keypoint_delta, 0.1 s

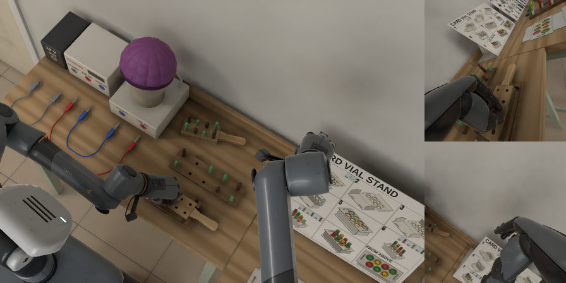R 282 971 395, 0 100 0, 53 0 85, 96, tips 17 -13 122, 29 106 123, 6 107 125, -18 107 121. L -1 1401 435, 7 100 0, -97 7 -22, 1, tips 17 -37 123, 24 -54 124, 6 -55 124, -14 -43 57. Camera 1439, 8 91 41, 100 -9 0

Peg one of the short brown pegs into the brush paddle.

R502501502500500499500500499 L502501501504500501495501499t502481493i499509496m500508496r500500500
